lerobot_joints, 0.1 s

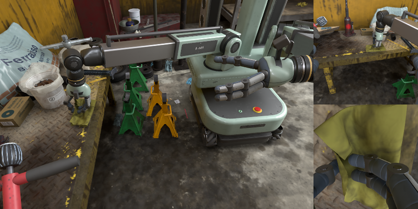R joints 68 98 274 -3 -89 -158, 312 -845 468, 0 -16 -99, 0 99 -16, 11, tips 0 -42 145, 12 -13 138, -12 -13 138. L joints -29 106 244 76 -81 19, 540 -370 759, -27 -95 -18, -96 28 0, 126, tips 0 75 145, 12 -74 147, -12 -74 147. Torso joints 106. Camera 916 -546 1024, -73 3 -68, 8 100 -4
{"right_j1.pos": 67.7, "right_j2.pos": 97.8, "right_j3.pos": 273.5, "right_j4.pos": -3.2, "right_j5.pos": -89.2, "right_j6.pos": -158.1, "right_grip.pos": 9, "right_thumb_x.pos": 0.0, "right_thumb_y.pos": -41.6, "right_thumb_z.pos": 145.4, "right_index_x.pos": 11.5, "right_index_y.pos": -13.3, "right_index_z.pos": 138.2, "right_middle_x.pos": -11.5, "right_middle_y.pos": -12.7, "right_middle_z.pos": 138.0, "left_j1.pos": -29.0, "left_j2.pos": 106.4, "left_j3.pos": 243.7, "left_j4.pos": 76.5, "left_j5.pos": -80.8, "left_j6.pos": 18.6, "left_grip.pos": 100, "left_thumb_x.pos": 0.0, "left_thumb_y.pos": 75.1, "left_thumb_z.pos": 145.5, "left_index_x.pos": 11.5, "left_index_y.pos": -74.1, "left_index_z.pos": 146.5, "left_middle_x.pos": -11.5, "left_middle_y.pos": -74.1, "left_middle_z.pos": 146.5, "t1.pos": 106.0}

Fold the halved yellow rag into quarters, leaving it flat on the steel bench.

{"right_j1.pos": 67.8, "right_j2.pos": 98.2, "right_j3.pos": 273.6, "right_j4.pos": -3.2, "right_j5.pos": -89.5, "right_j6.pos": -158.3, "right_grip.pos": 9, "right_thumb_x.pos": 0.0, "right_thumb_y.pos": -42.0, "right_thumb_z.pos": 145.4, "right_index_x.pos": 11.5, "right_index_y.pos": -13.6, "right_index_z.pos": 138.0, "right_middle_x.pos": -11.5, "right_middle_y.pos": -13.7, "right_middle_z.pos": 137.4, "left_j1.pos": -28.9, "left_j2.pos": 106.4, "left_j3.pos": 243.6, "left_j4.pos": 76.5, "left_j5.pos": -80.8, "left_j6.pos": 18.6, "left_grip.pos": 100, "left_thumb_x.pos": 0.0, "left_thumb_y.pos": 75.2, "left_thumb_z.pos": 145.4, "left_index_x.pos": 11.5, "left_index_y.pos": -74.1, "left_index_z.pos": 146.5, "left_middle_x.pos": -11.5, "left_middle_y.pos": -74.1, "left_middle_z.pos": 146.5, "t1.pos": 106.1}
